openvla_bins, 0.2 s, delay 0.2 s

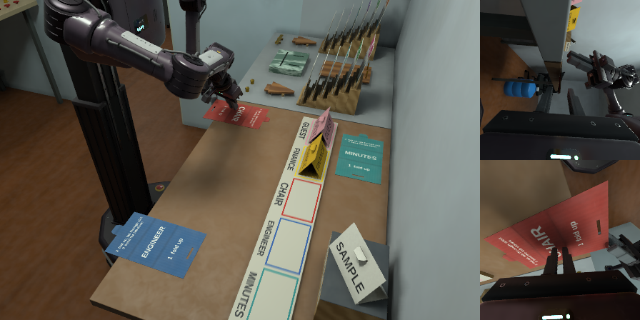R -25 -210 1375, 26 46 85, -78 -42 47, 9. L -105 -240 1452, 20 65 -73, -1 -75 -66, 30. Base. Camera 783, 0 -75 -66

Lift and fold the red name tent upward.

134 135 115 143 117 138 70 128 128 128 128 128 128 0 128 128 128
